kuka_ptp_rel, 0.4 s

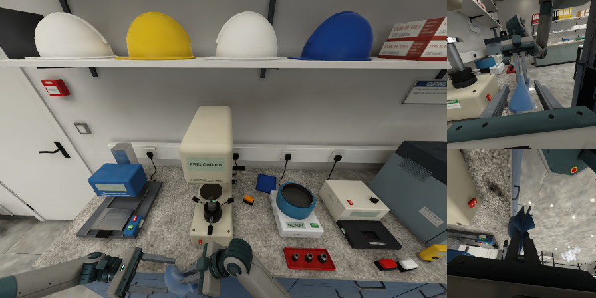R joints 8 8 -49 127 36 -86 153, 319 145 985, 0 69 -73, -100 0 0, 12. L joints 17 70 -70 108 162 -46 -133, 321 204 995, 0 -98 -17, -100 0 1, 70. Torso joints 915. Camera 142 5 1659, 83 2 -56, 3 -100 0

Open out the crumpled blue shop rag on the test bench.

R: PTP_REL {A1 -3.27, A2 2.77, A3 2.68, A4 -1.69, A5 5.95, A6 10.63, A7 -6.34}
R: GRIP(9.0)
L: PTP_REL {A1 -10.25, A2 1.65, A3 13.85, A4 -5.21, A5 -2.00, A6 -10.47, A7 12.60}
